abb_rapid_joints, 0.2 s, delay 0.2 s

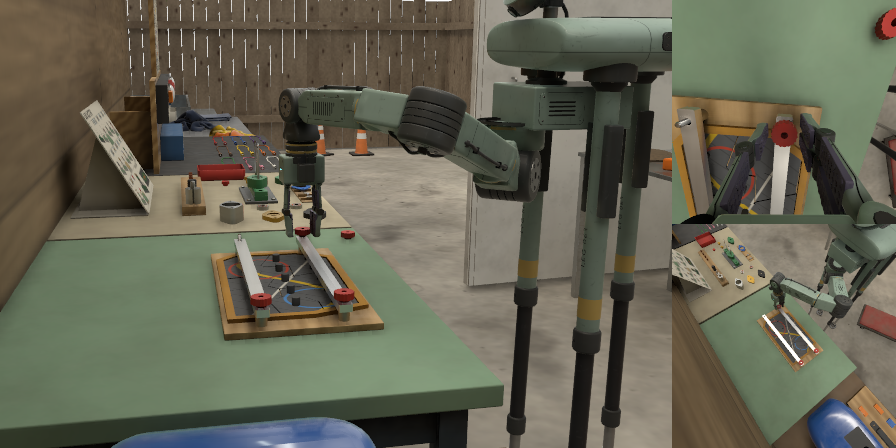R joints -50 110 81 118 -112 -88 -163, 629 -87 64, 0 0 -100, -100 -8 0, 40. Torso joints 619. Base. Camera 864 1446 428, -19 -96 -22, -98 19 0
MoveAbsJ [-50.3,110.2,81.0,117.5,-112.0,-88.3,-162.9], vmax, fine, tool0;
g_MoveTo 39.9;
Set_torso [619.4];
Set_base [0.0,0.0,0.0];

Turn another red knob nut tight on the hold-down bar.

MoveAbsJ [-50.0,108.1,79.9,117.6,-110.7,-90.3,-151.1], vmax, fine, tool0;
g_MoveTo 21.9;
Set_base [0.1,0.0,0.0];
